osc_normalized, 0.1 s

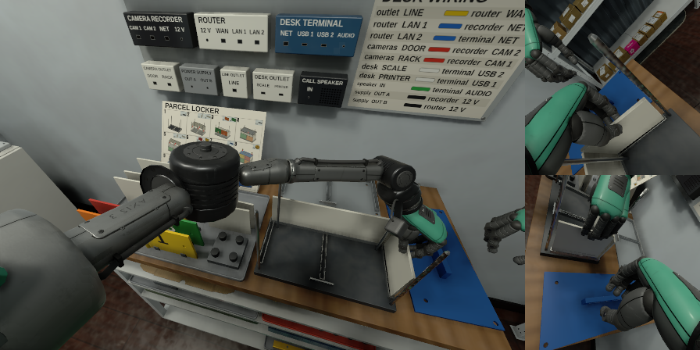R 449 -400 192, 0 0 -100, 50 87 0, 25, tips 15 27 124, 21 67 126, 4 67 125, -12 67 122, -27 70 109. L 431 -226 152, 4 -1 -100, 13 99 -1, 1, tips 15 -39 125, 21 -56 126, 4 -55 125, -13 -53 122, -28 -52 109. Base. Head 15 40. Camera 97 22 615, 72 20 -67, 27 -96 -1

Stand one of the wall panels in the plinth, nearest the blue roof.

[0.000, 0.000, 0.000, 0.000, 0.000, 0.000, 0.49, 0.000, 0.000, 0.000, 0.000, 0.000, 0.000, 0.000, 0.000, 0.000, 0.000, 0.000, 0.000, 0.000, 0.000, 0.000, 0.001, 0.000, -0.013, 0.000, 0.000, 0.000, 1.00, 0.000, 0.000, 0.000, 0.000, 0.000, 0.000, 0.000, 0.000, 0.000, 0.000, 0.000, 0.000, 0.000, 0.000, 0.000, 0.000, 0.000, 0.000, 0.000, 0.000]
